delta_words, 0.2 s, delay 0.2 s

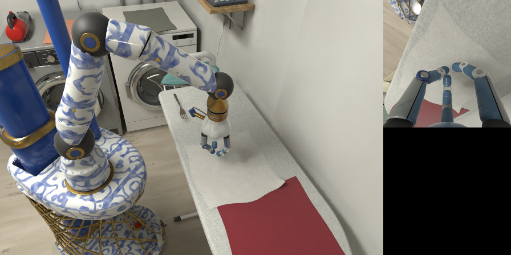R 77 649 581, 0 100 0, 92 0 38, 12, tips 0 -4 146, 17 10 146, -16 9 146. Camera 1578, 0 69 73, 100 0 0

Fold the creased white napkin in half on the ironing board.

R right 1 down 23 near 6 tipnear 1 cw 1 close 9t500500500i494496500m506496500
